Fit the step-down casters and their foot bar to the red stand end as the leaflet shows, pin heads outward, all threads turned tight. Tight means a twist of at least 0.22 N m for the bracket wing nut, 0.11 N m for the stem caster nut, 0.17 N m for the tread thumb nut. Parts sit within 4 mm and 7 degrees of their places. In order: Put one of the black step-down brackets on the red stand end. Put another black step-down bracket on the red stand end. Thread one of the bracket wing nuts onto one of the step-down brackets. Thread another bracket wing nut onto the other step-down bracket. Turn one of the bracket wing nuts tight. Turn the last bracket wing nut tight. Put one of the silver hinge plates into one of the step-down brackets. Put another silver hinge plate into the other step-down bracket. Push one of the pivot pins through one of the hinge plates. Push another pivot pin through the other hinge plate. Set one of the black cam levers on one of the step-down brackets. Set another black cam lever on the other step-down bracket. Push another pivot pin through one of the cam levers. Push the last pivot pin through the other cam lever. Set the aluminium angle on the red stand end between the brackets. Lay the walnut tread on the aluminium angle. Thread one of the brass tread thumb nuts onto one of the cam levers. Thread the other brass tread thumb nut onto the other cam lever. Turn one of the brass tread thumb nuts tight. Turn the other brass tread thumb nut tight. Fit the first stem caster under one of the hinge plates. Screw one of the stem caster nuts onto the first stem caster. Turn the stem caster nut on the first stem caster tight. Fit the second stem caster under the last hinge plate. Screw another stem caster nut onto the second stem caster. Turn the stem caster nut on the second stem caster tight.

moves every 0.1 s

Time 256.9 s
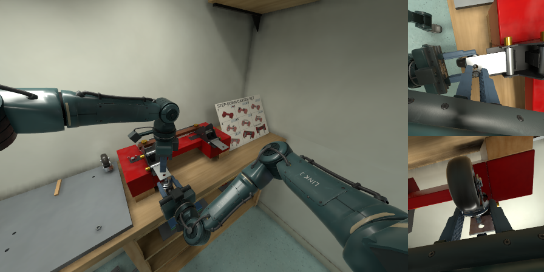C531 R464606342439500579421500439043e553563326 L466587342483599496475500597014e426517289 E485531

R496494502
R497492502500501500500
R498493501
R500494500
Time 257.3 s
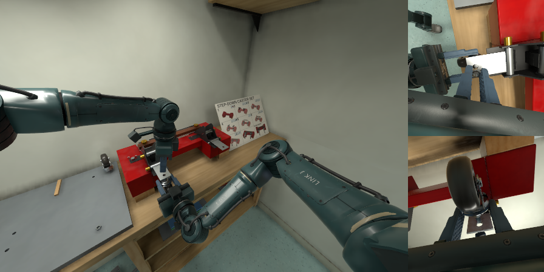C531 R463604343440501580420500440043e553562327 L466587342483599496475500597014e426517289 E485531

R500495500
hold
R500498499
R501498499
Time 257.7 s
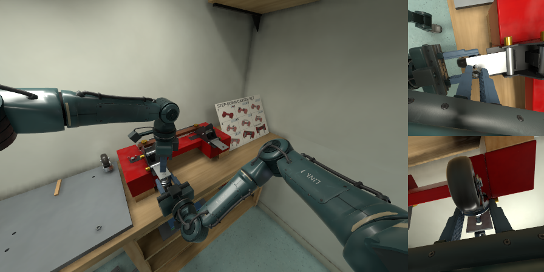C531 R463603343440501580420500440043e553561327 L466587342483599496475500597014e426517289 E485531

R501498499
R501498499
hold
R501497499
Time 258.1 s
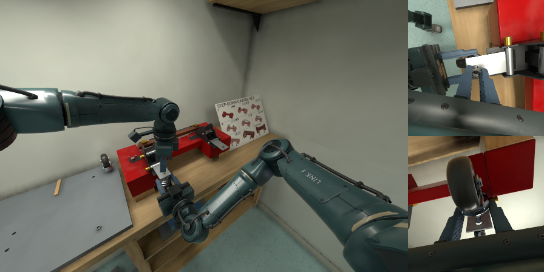C531 R463602342440501580420500440043e553561327 L466587342483599496475500597014e426517289 E485531

R500494500
R499492501
R499493500
R500496500
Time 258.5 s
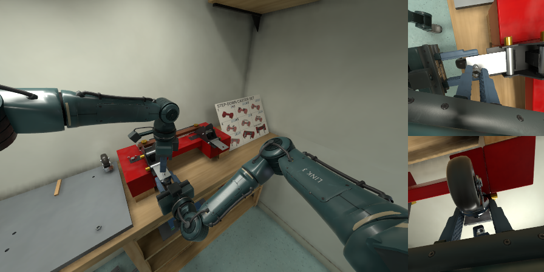C531 R463600343440501580420500440043e554560327 L466587342483599496475500597014e426517289 E485531

hold
hold
hold
R500499500 L500504500
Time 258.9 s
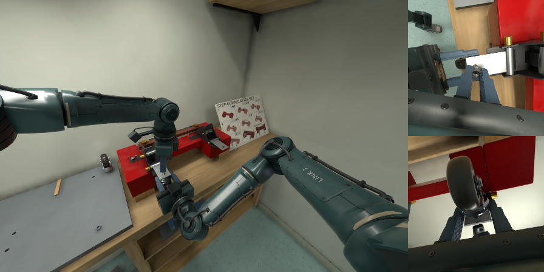C531 R463600343440501580420500440043e554560327 L466588342483599496475500597014e426517289 E485531

L500508500
L501511499500500499500
L501509499
L500507500
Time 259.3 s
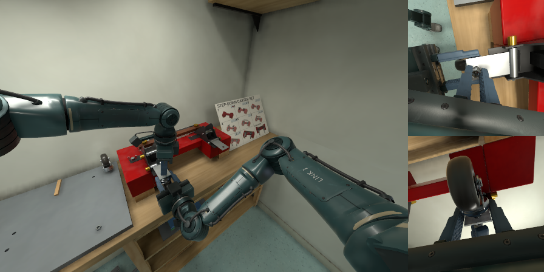C531 R463600343440501580420500440043e554560327 L466591342484599496475500597014e425519289 E485531

L500504500
L499503500
L498502499
L496502498
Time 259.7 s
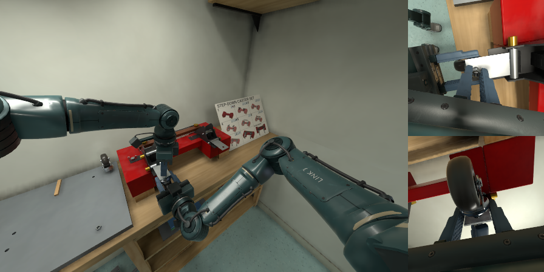C531 R463600342440501580420500440043e554560327 L465592342484599496475500597014e425519290 E485531

L496502498501500499500
L498502499502500494500
L499502499503500488500
L500503499502500488500
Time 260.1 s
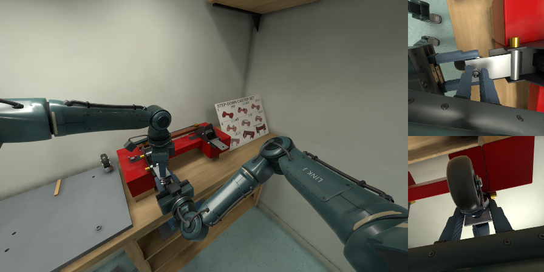C531 R463599342439501579421500439043e554560327 L465593342496600500475499597014e419520288 E485531

L501503500502500491500
hold
hold
hold
hold
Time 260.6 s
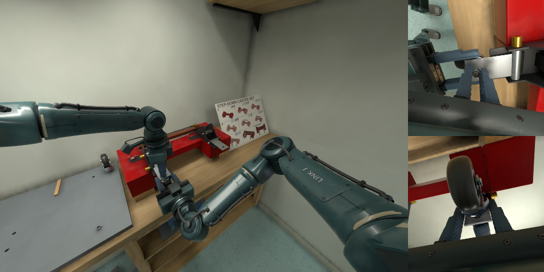C531 R463600342440501580420500440043e554560327 L465593342501600501475499597014e416521287 E485531

L500501499500524499500e497503500
L500501499500547500500
L500502499500559500500
L500502500499559500500e497509501
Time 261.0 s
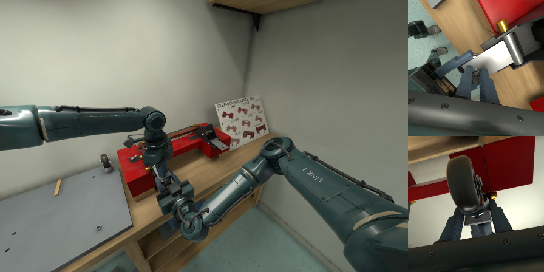C531 R463600342440501580420500440043e554560327 L465593342501600501527498596014e414524287 E485531

L499501500499560500500
L499501500500560500500
L499501499500560500500e497508501
L499501499500560500500
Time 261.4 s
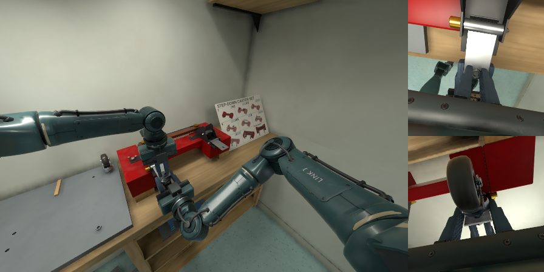C531 R463600342440501580420500440043e554560327 L465594342501600501590499544014e413527287 E485531

L500501500500560500500
L500501500500560500500e499506501
L500501500500560500500
L500501500500559500500
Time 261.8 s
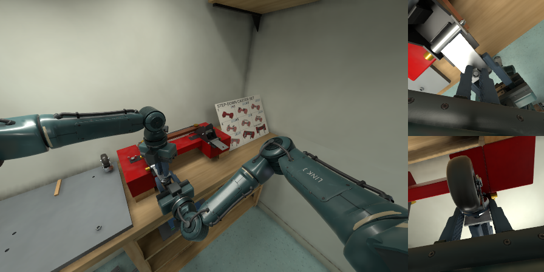C531 R463600343440501580420500440043e554560327 L465593342501600501592499461014e412529287 E485531

L500501500500559500500e498506500
L500501500500559500500
L500501500500560500500
L500501500500560500500e498506500
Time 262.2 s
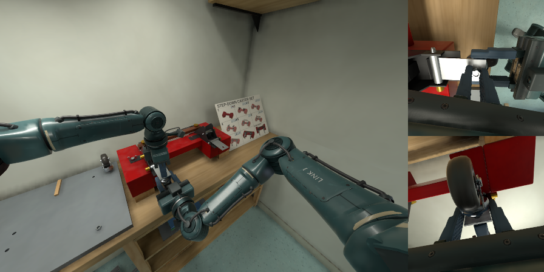C531 R463600343440501580420500440043e554560327 L465594342501600501532500405014e412532288 E485531

L500501500500559500500
L500501500500559500500e499504500
L500501500500559500500
L500501500500559499500
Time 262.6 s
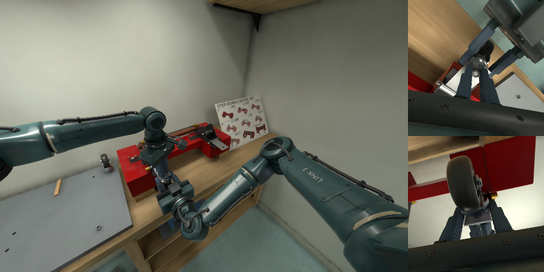C531 R463600343440501580420500440043e554560327 L465594342500600500451501413014e412534288 E485531

L500501500500559499500e499502500
L500501500500559500500
L500501500501560500500
L500501499500560500500
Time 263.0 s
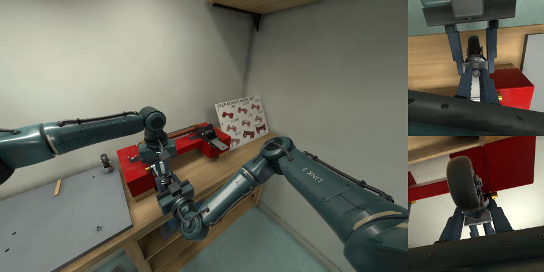C531 R463600343440501580420500440043e554560327 L465594342501600501402501479014e411535288 E485531

L500501499500559500500e498503499
L501501500500555500500
L501501500500536500500
R500499500500500500510
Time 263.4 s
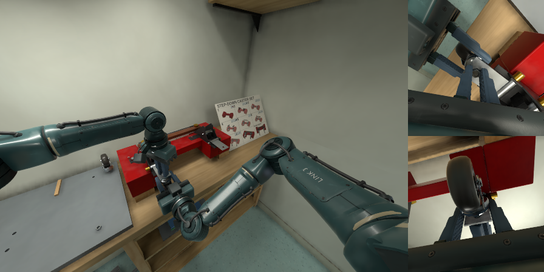C531 R463600343440501580420500440043e554560327 L465594342500600501413500549014e411537288 E485531

R499499500500499500505
R500501500500500500496 L500499500500500499500
R501501500500500500500
L500497500
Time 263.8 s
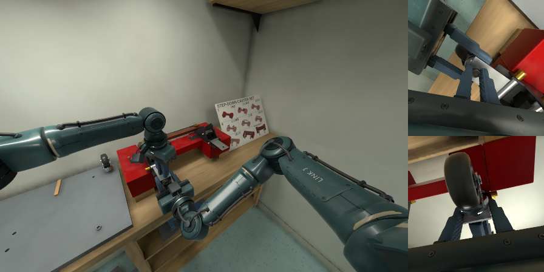C531 R463599343440500580420500440044e554560327 L465594342501600500414501551014e411537288 E485531

R500501500
R500502500
R500503500
R500503499
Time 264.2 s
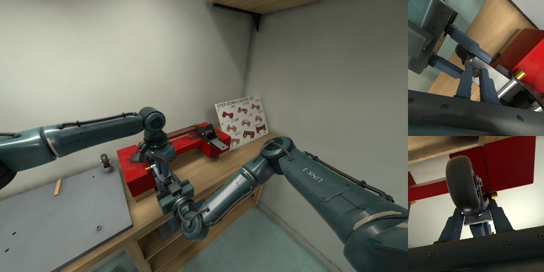C531 R463600343439501580420500439044e554560327 L465594342501600500414501551014e411537288 E485531

hold
R500502500499500500460
R500501500499500500460
R500501500500500500460
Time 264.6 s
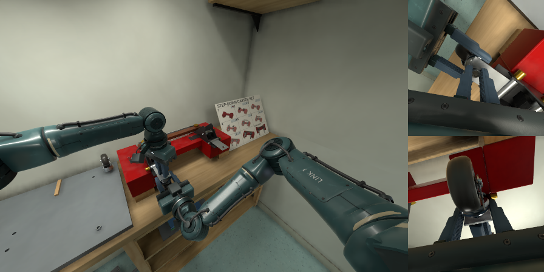C531 R463600343439501580420500439043e554560327 L465594342501600500414501551014e411537288 E485531

hold
hold
R500500499 L500499500
R500498499
L500500500
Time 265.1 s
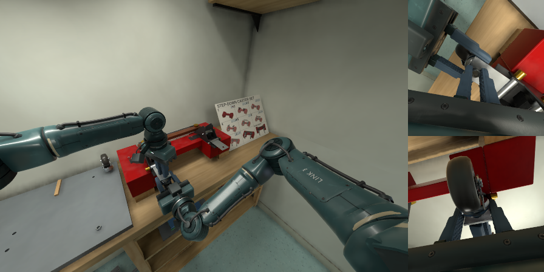C531 R463600343439501580420500439043e554560327 L465594342501600500414501551014e411537288 E485531

L500500500
hold
hold
L500500500500475500510
L500500500500450500500e501494500
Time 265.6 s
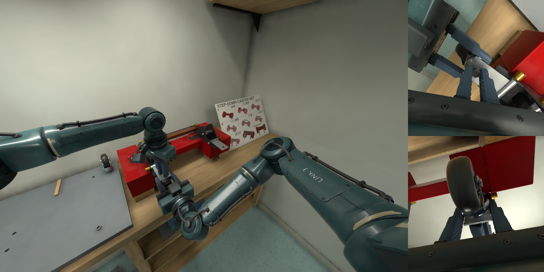C531 R463600343439501580420500439043e554560327 L465594342501600500408501540014e411537288 E485531

L500500500500438500500
L500500500500437500500
L500500500500437500500e501495500
L500500500500437500500
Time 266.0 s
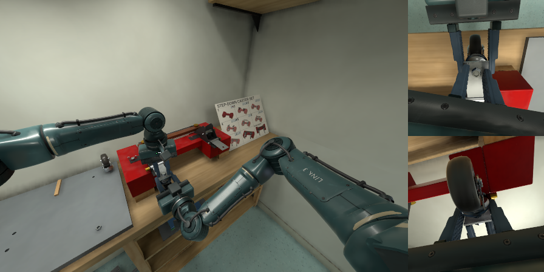C531 R463600342439501579421500439043e554560327 L465594342502600501411502454024e411535288 E485531

L500499499500437500500
L500500499500437500500e501496500
L500500500500437500500
L501500500500437500500e502494500
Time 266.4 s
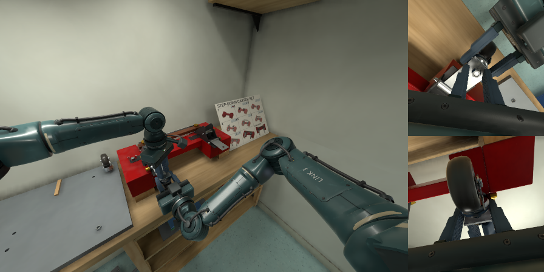C531 R463600342439501579421500439043e554560327 L465594342501600501480501402024e411533288 E485531

L500500500499437500500
L500499500499437500500e502495500
L500500499500437500500
L500500499500437500500e501492499
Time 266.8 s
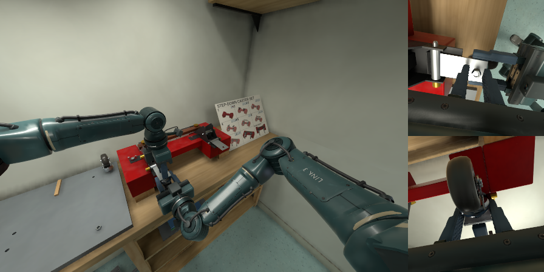C531 R463600343439501580420500439043e554560327 L465594342501600500565500424024e412531288 E485531

L500500500500437500500
L500499501500437500500
L500500500500437499500e501493499
L500500500500437499500
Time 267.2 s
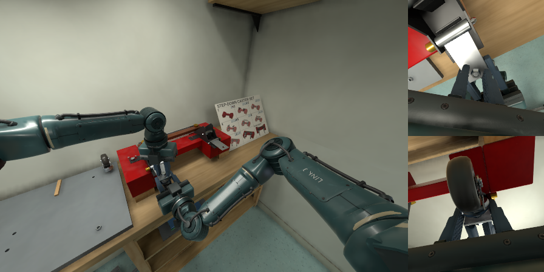C531 R463600343439501580420500439043e554560327 L465594342501600501600499503024e413529287 E485531

L500500499500437500500
L500500499500437500500e503493500
L500500500500437500500
L500499500500437500500e504490499
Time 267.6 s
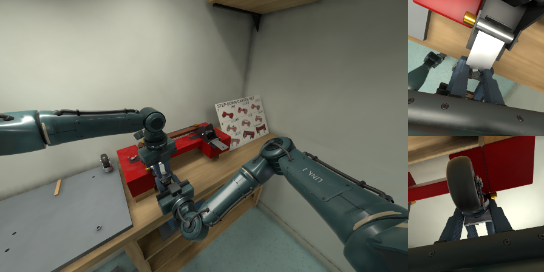C531 R463600343439501580420500439043e554560327 L465594342501600501560499580024e414526287 E485531

L500500500500437500500
L500499499500445500476e504490499
L500500499500487500500
L500500500500533500500
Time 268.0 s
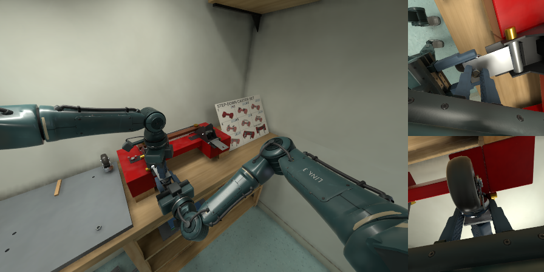C531 R463600343439501580420500439043e554560327 L465594342501600501501499600014e415523287 E485531

L500500500500558500500e497508501
L500500500500562500500
L500500500500563500500
L500500500500563500500e497508501
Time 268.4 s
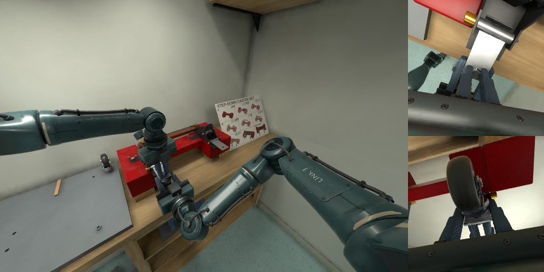C531 R463600343439501580420500439043e554560327 L465594342501600501576499565014e413527287 E485531

L500500500500563500500
L500500500500563500500e498505500
L500500500500563500500
L500500500500563500500
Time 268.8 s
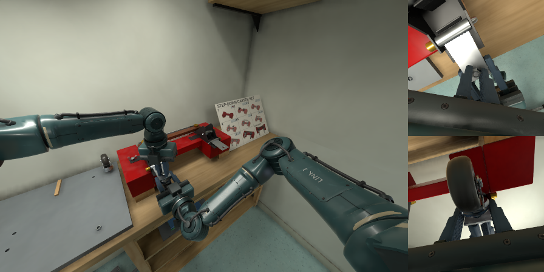C531 R463600343439501580420500439043e554560327 L465594342501600501598499481014e412529287 E485531

L500500500500563500500e499507501
L500500500501563500500
L500500500501563500500e499502500
L500500500500563500500
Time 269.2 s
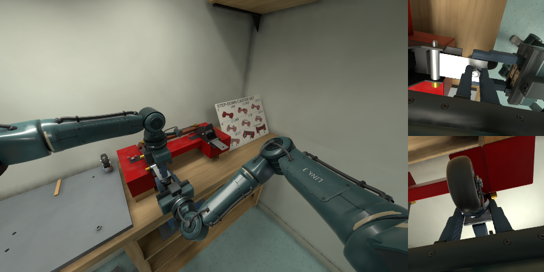C531 R463600343439501580420500439043e554560327 L465594342502600501546500411014e412532287 E485531

L500500500500563501500
L500500500501563500500e498506500
L500500500501563500500
L500500500501563500500e499503500
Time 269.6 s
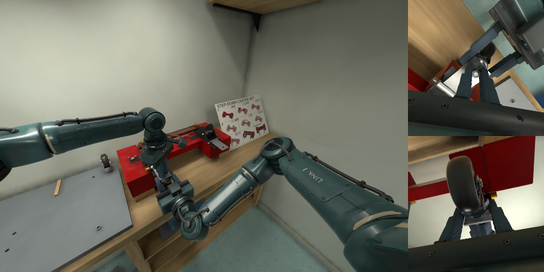C531 R463600343439501580420500439043e554560327 L465594342501600500460501409014e411534288 E485531

L500500500500563500500
L500500500500563500500
L500500501501563500500e499504500
L500500500501563500500
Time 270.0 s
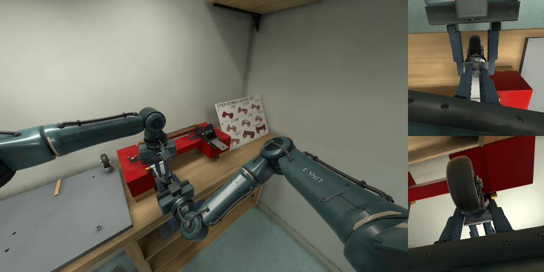C531 R463600343439501580420500439043e554560327 L465594342501600500403501475014e411536288 E485531

L500500500501563500500e499502500
L500500500500559500500
L500500500500538500500
L500500500500515500500
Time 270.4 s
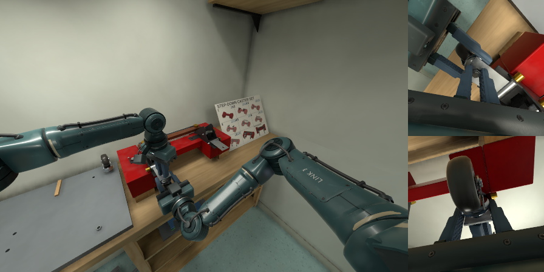C531 R463600343439501580420500439043e554560327 L465595342501600500413501549014e411538288 E485531

hold
hold
L500500500501476500510e499496499
L500500500500452500500
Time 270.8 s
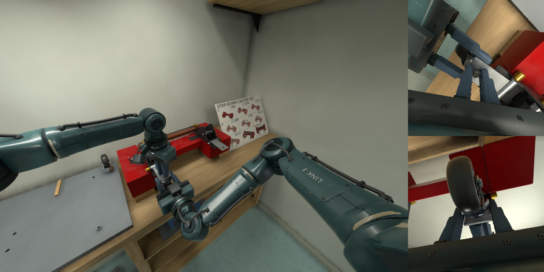C531 R463600343439501580420500439043e554560327 L465595342501600501409501541017e411537288 E485531

L500500500500440500500
L501500500500440500500e501497500
L501500500500439500500
L500500500500439500500e500495499
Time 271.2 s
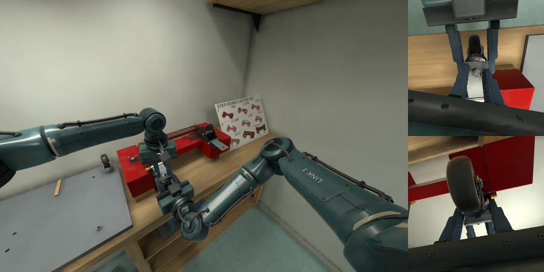C531 R463600342439501579421500439043e554560327 L465595342501600501409501458024e411536288 E485531

L500500500500439500500
L500499499500439500500e500494499
L500500499500439499500
L500500500500439499500e501495500
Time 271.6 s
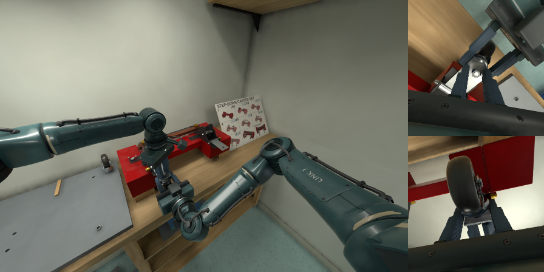C531 R463600342439501579421500439043e554560327 L465594342501600501474501403024e411534288 E485531

L500500500500439500500
L500499500499440500500e502494500
L500500500500440500500
L500500500500439500500e502494500
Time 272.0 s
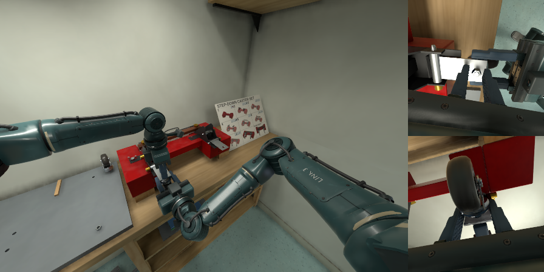C531 R463600343439501579421500439043e554560327 L465594342501600501557500418024e412532288 E485531

L500500499500439500500
L500499500500439500500e502492499
L500500500500439500500
L500500500500439499500e501493499
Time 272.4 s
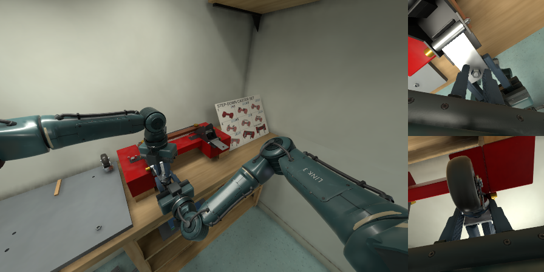C531 R463600343439501580420500439043e554560327 L465594342501600501600500491024e413529288 E485531

L500500500500439499500
L500500500500447500476e502493499
L500500500500488500500
L500500500500532500500
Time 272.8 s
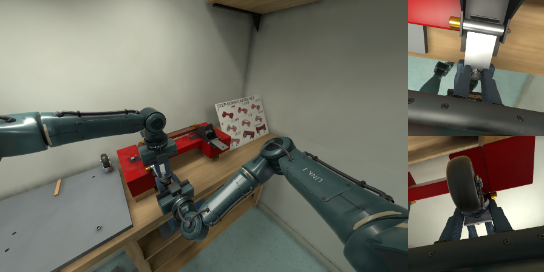C531 R463600343439501580420500439043e554560327 L465594342501600501587499550015e413527287 E485531

L500500499500556500500e497506500
L500500500500561500500
L500500500500561500500e499505501
L500500500500561500500
